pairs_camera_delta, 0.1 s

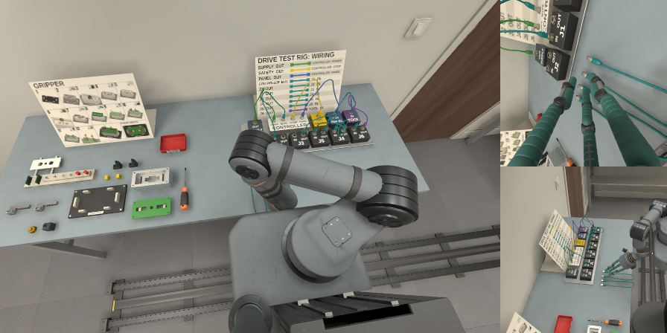R 75 20 946, -7 -27 96, 90 40 17, 30. Base. Head -8 62. Camera 908, 0 -47 -88

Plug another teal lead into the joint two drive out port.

position x=-2 y=+0 z=+5 rotation rx=-0.5 ry=+0.0 rz=+0.0 | base forward=+0 left=+0 turn_left=+0.0 | head pan=-0.1 tilt=+0.0
